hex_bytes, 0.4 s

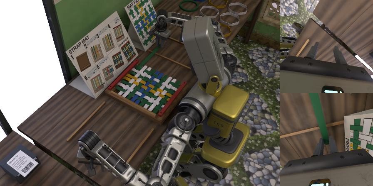R 125 1153 1384, 0 100 0, -83 0 56, 18. L -178 1100 544, 0 100 0, -99 0 11, 50. Base. Camera 1206, 0 76 65, 100 0 0

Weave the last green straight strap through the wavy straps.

87680C7FA800800800DF68008008008008008008C4800800800
